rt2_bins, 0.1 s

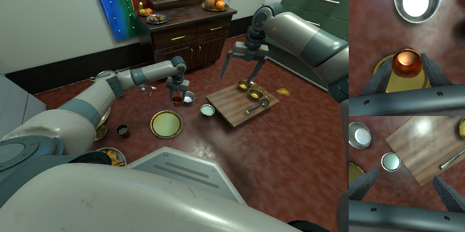R 708 -141 335, 0 0 -100, 0 -100 0, 128. L 637 157 138, -1 0 -100, 0 -100 0, 67. Camera 122 21 741, 53 16 -83, 29 -96 0

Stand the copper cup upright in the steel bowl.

0 128 128 128 128 128 128 0 139 124 128 128 128 128 129
